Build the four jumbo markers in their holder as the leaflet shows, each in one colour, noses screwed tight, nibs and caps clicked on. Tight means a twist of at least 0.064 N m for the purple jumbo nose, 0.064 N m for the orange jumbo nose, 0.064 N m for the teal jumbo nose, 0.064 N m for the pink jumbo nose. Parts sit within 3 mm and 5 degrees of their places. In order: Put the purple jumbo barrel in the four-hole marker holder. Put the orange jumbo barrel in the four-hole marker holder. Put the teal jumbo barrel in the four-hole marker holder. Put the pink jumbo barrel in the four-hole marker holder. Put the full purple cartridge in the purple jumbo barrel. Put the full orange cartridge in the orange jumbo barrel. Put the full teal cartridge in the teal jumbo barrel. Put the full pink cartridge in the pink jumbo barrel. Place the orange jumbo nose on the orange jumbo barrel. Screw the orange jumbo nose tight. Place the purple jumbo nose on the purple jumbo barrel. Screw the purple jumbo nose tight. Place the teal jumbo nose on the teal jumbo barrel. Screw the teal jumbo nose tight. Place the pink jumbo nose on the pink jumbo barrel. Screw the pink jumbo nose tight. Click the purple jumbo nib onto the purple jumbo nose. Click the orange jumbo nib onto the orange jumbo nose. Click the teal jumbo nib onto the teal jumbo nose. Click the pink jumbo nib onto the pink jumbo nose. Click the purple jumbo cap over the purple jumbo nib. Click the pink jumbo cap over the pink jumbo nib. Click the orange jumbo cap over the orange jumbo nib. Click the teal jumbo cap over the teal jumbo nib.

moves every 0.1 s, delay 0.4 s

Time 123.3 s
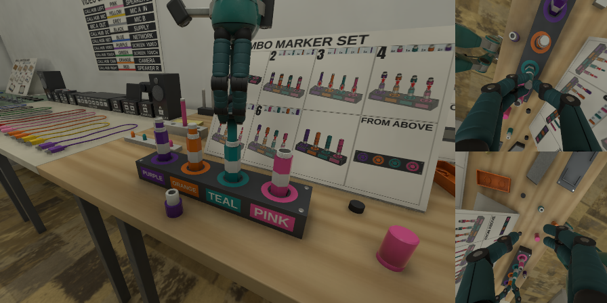C524 R580492293501600500502500400039t500471645i512528646m488528646e604432222 L503517317497600496515504599003t500510646i512489647m488489646e435435331 E540525

Lt500493497i500507497m500505498
Lt500492496i500508497
Lt500493497i500506498m500504498
L500500501t500498499i500502499m500501499
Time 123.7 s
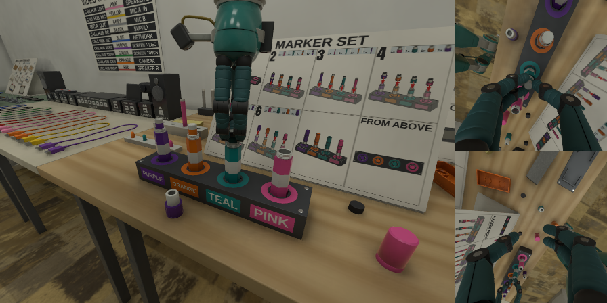C524 R580492293501600500502500400039t500471645i512528646m488528646e604432222 L504522317497600497515504599003t500509646i512489647m488489646e437437332 E540525

L500498501t500501500i500499500m500499500
L500493500t500503500i500498500m500498500
L500488501t500504500i500497500m500497500
L500483506t500504500i500496500m500495500
L500480515t500512500i500488500m500486501
L497481529t500512500i500486499m500485500
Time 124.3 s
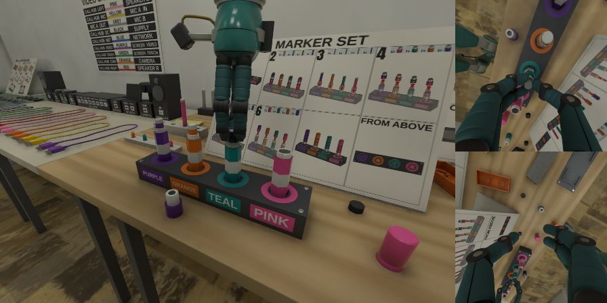C524 R580492293501600500502500400039t500471645i512528646m488528646e604432222 L504522317497600496515504599004t500510646i512488647m488489646e437437332 E540525

L493483543t500509500i500489498m500489499
L487488551i500497499
L486492553501500500500t500501500i500502500m500504500
L485495553i500504501e492501498
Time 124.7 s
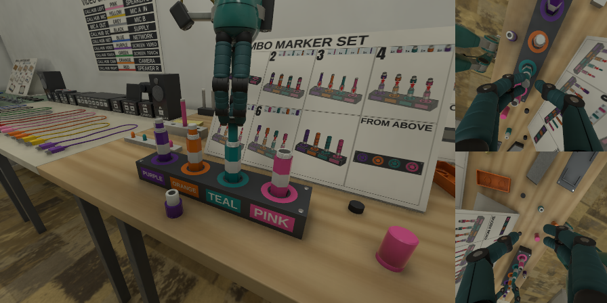C524 R580492293501600500502500400039t500471645i512528646m488528646e604432222 L504515320497600496515504599019t500516646i512481648m488480647e435435331 E540525

L485496552501500499500m500506501
L483497551m500503500
L481499550i500501500
L479500550502500500500
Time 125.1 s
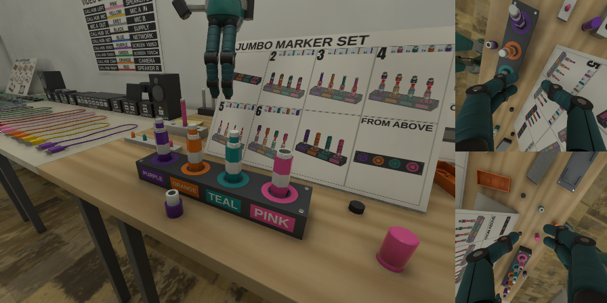C524 R580492293501600500502500400039t500471645i512528646m488528646e604432222 L499509341497600496515504599036t500525646i512473646m488470646e429437330 E540525

L478501549
L477502546
L474505544501500499500
L468509542
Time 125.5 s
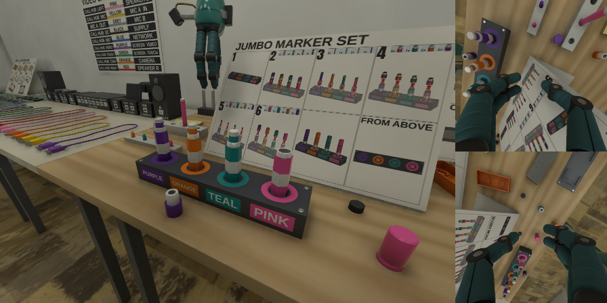C524 R580492293501600500502500400039t500471645i512528646m488528646e604432222 L492508363498600497515504599032t500525646i512476647m488476647e428438330 E540525

L465512539502500500500e504509504
L469513530e503507503
L475513520
L485512511501500500500
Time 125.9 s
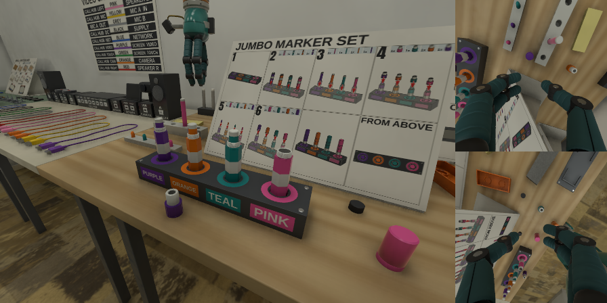C524 R580492293501600500502500400039t500471645i512528646m488528646e604432222 L481509384499600498515502599032t500525646i512476647m488476646e429442332 E540525

L494508504
L500506500
L501505499
hold
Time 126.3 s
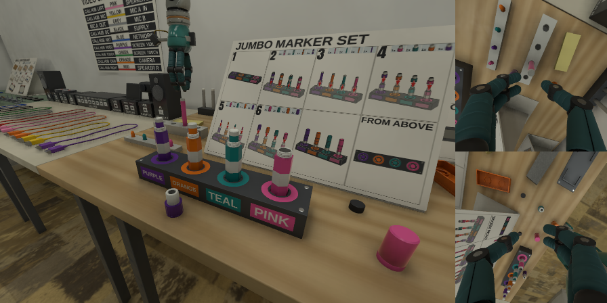C524 R580492293501600500502500400039t500471645i512528646m488528646e604432222 L467514397499600499515501599032t500525646i512476647m488476646e431446334 E540525

hold
hold
L500500500
hold
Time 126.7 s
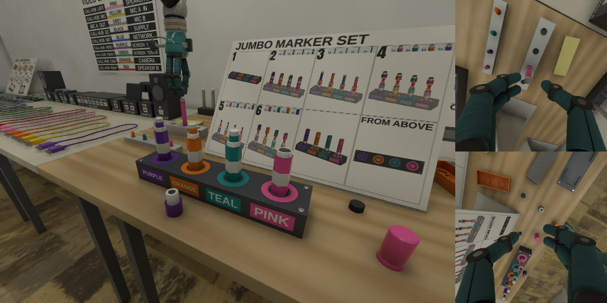C524 R580492293501600500502500400039t500471645i512528646m488528646e604432222 L466517398500600500515500599032t500525646i512476647m488476646e430447334 E540525

hold
L501509498
L502516497500500499500
L502514498
L502508499
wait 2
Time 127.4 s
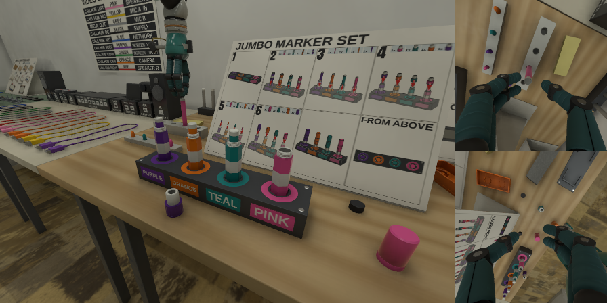C524 R580492293501600500502500400039t500471645i512528646m488528646e604432222 L466519398499600500515500599032t500525646i512476647m488476646e430448334 E540525

L500500501
hold
hold
hold
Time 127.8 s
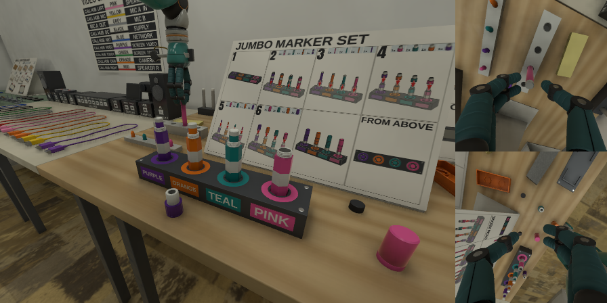C524 R580492293501600500502500400039t500471645i512528646m488528646e604432222 L467523397500600500515500599032t500525646i512476647m488476646e430449334 E540525

Lt500494500i500505500m500505500
hold
Lt500494500i500505500
Lt500494500i500506500m500505500
Lt500495500i500505500m500505500
Lt500495500i500506500m500505500
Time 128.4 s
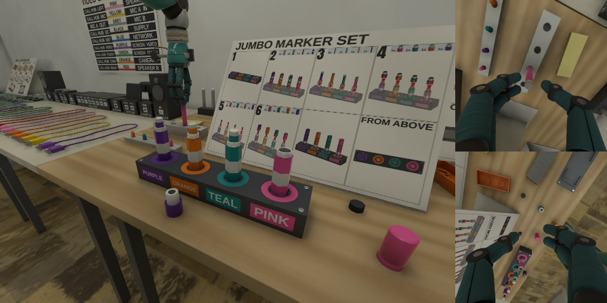C524 R580492293501600500502500400039t500471645i512528646m488528646e604432222 L467523397500600500515500599030t500524646i512477647m488477646e430449334 E540525

Lt500495500i500506500m500505500
Lt500495500i500506500m500505500
Lt500495500i500506500m500505500
Lt500500499i500501499m500505500
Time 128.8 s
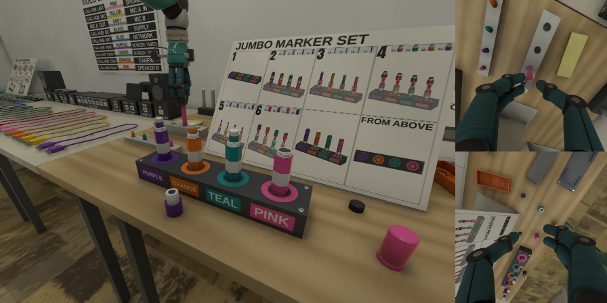C524 R580492293501600500502500400039t500471645i512528646m488528646e604432222 L467523397500600500515500599015t500516646i512484647m488483647e430449334 E540525

Lt500500499m500505500
Lt500494498i500505498m500502499
L500497499t500490497i500508498m500502498
L500491499m500502498
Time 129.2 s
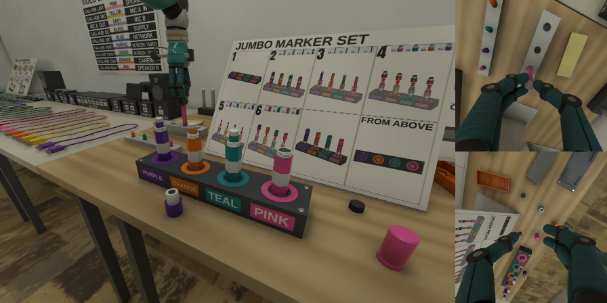C524 R580492293501600500502500400039t500471645i512528646m488528646e604432222 L467523397500600500515500599006t500511646i512489648m488488647e430449334 E540525

L499485500m500504498
L498481500i500508497
L499480498
L502483496
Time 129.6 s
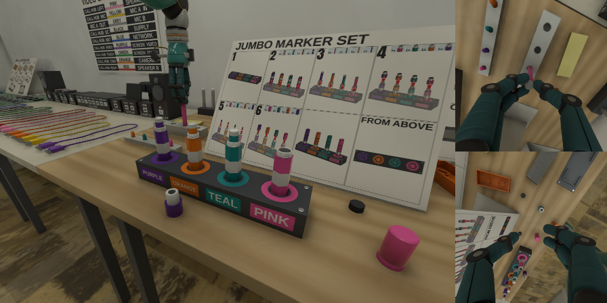C524 R580492293501600500502500400039t500471645i512528646m488528646e604432222 L467523397500600500515500599004t500511646i512489647m488490647e430449334 E540525

L508485487
L516483474
L521482464
L524483459e487488491
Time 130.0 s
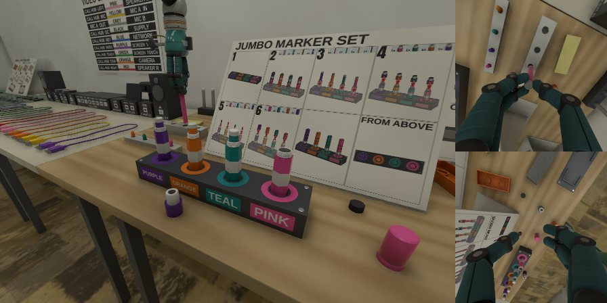C524 R580492293501600500502500400039t500471645i512528646m488528646e604432222 L467515397500600500515500599003t500510646i512489647m488490646e429446333 E540525

L525485458e492488493
L525486457t500492496i500509496m500506498e495491495
L525488456t500491496i500510496e498491496
L524490456t500490496
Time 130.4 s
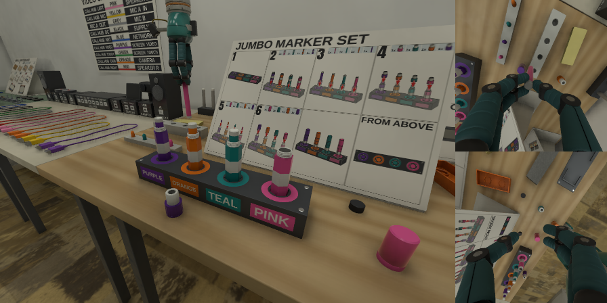C524 R580492293501600500502500400039t500471645i512528646m488528646e604432222 L473508387500600500515500599003t500510646i512489647m488490646e424442330 E540525

L525490456
L525491456
L525490456t500492497i500509497m500505498
L525490457t500493497i500508497m500504498
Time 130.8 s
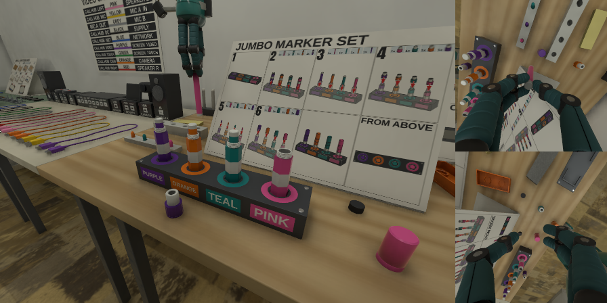C524 R580492293500600500502500400039t500471645i512528646m488528646e604432222 L484502368500600500515500599003t500510645i512489647m488490646e421438328 E540525

L525492457
L526493456t500493497e520488501
L526493456e523486500
L525492457e525487500
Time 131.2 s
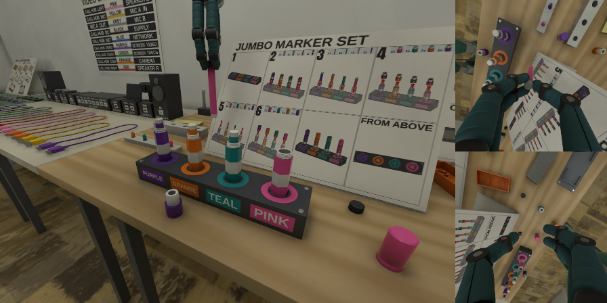C524 R580492293501600500502500400039t500471645i512528646m488528646e604432222 L495498348500600500515500599003t500510646i512489647m488490646e423435327 E540525

L525492458e528486499
L526495458
L523500463
L516504472
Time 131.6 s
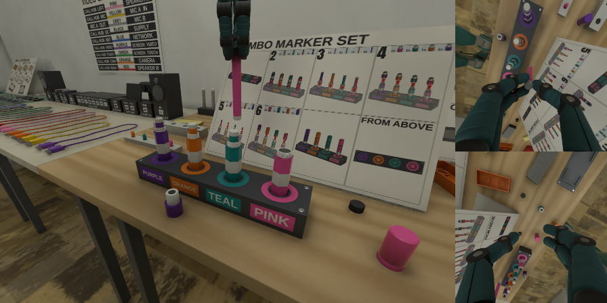C524 R580492293501600500502500400039t500471645i512528646m488528646e604432222 L506494329500600500515500599003t500510646i512489647m488490646e432430328 E540525

L510505483
L504507493
L501508498
L500507500
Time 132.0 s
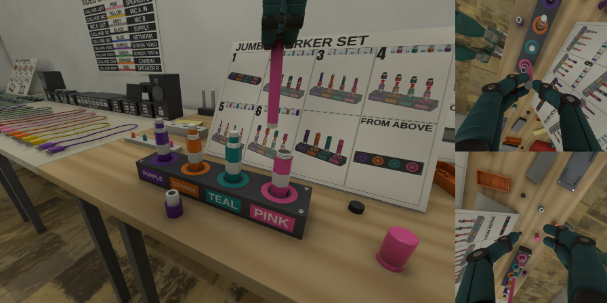C524 R580492293501600500502500400039t500471645i512528646m488528646e604432222 L517493311500600500515500599003t500510646i512489647m488490646e445425327 E540525

L500504500
hold
hold
hold
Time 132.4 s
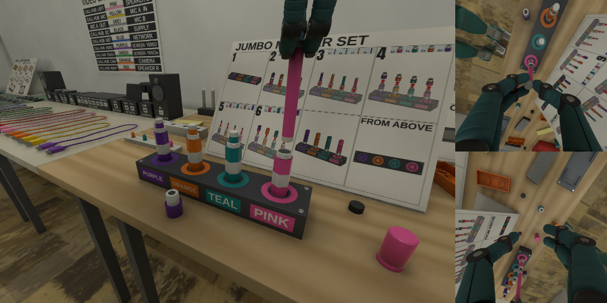C524 R580492293501600500502500400039t500471645i512528646m488528646e604432222 L520495307500600500515500599003t500510646i512489647m488490646e449424328 E540525

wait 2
L501500501500500501500
L502501502499500502500
L502502503498500502500
L502502503498500502500
L501501502498500502500
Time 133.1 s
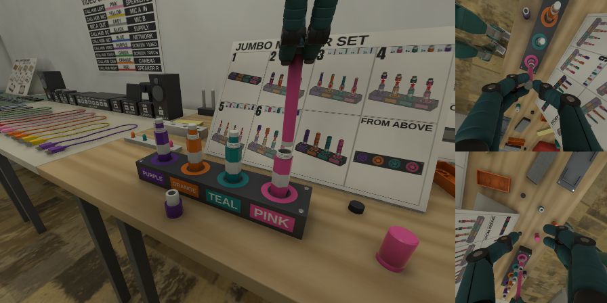C524 R580492293501600500502500400039t500471645i512528646m488528646e604432222 L520497307500600500515500599003t500510646i512489647m488490646e449425328 E540525

L501501501
L501501501499500501500
hold
L501502500
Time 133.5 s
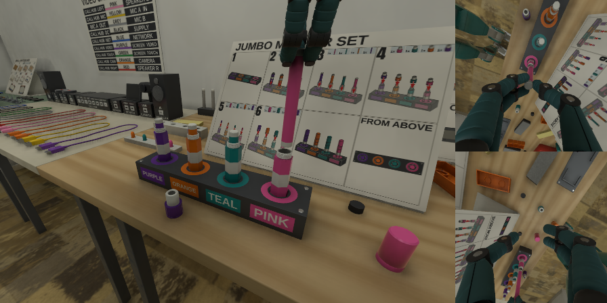C524 R580492293501600500502500400039t500471645i512528646m488528646e604432222 L521497308497600497515503599003t500510646i512489647m488490646e451426328 E540525

L501504499
L500505500
L499505500
L499504500
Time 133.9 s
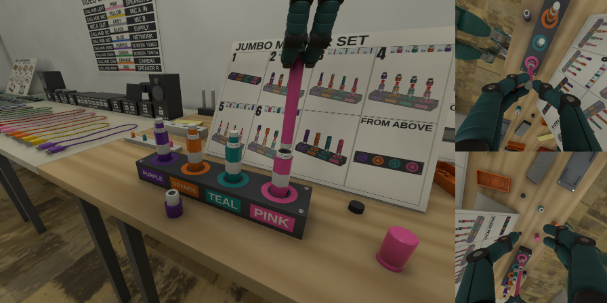C524 R580492293501600500502500400039t500471645i512528646m488528646e604432222 L521497308496600496515505599003t500510646i512489647m488490646e452426328 E540525

L500504500
L500504500
L500502500
hold
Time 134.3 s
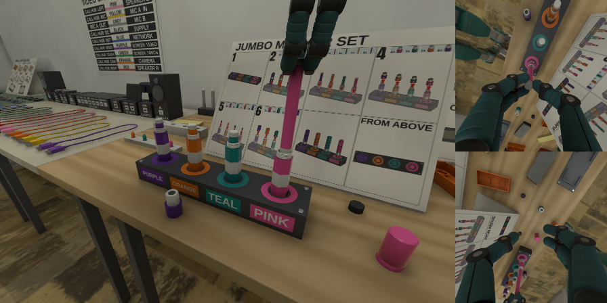C524 R580492293501600500502500400039t500471645i512528646m488528646e604432222 L521499308496600496515505599003t500510646i512489647m488490646e452427329 E540525

hold
L501509500
L501519500e506503501
L500522500
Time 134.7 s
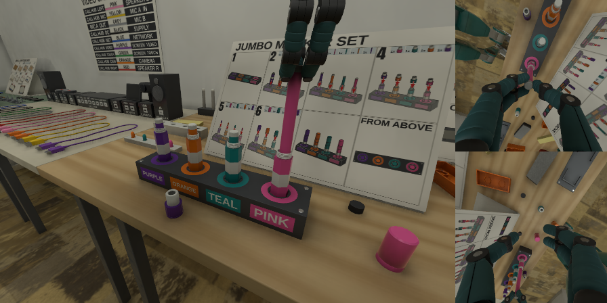C524 R580492293501600500502500400039t500471645i512528646m488528646e604432222 L521501308496600496515505599003t500510646i512489647m488490646e453427329 E540525

L500521500
L500522500
L500523500
L500522500
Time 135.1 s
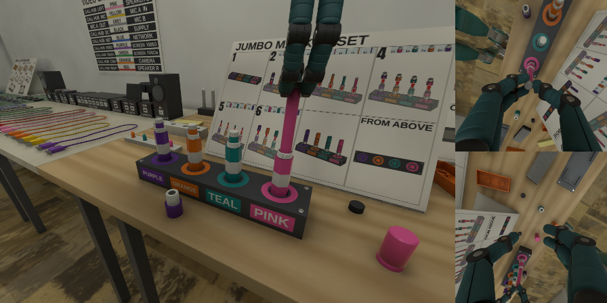C524 R580492293501600500502500400039t500471645i512528646m488528646e604432222 L521506308495600496515505599003t500510646i512489647m488490646e454428330 E540525

L500520500
L500515500
L500510500
L500505500
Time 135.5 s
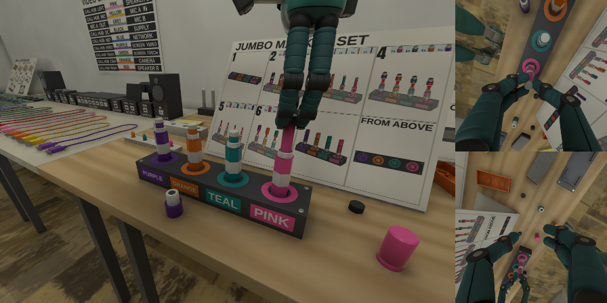C524 R580492293501600500502500400039t500471645i512528646m488528646e604432222 L521516308495600496515505599003t500510646i512489647m488490646e456432331 E540525

hold
hold
L500499500t500495498i500506498m500503499
L499497500t500498499i500502499m500501499
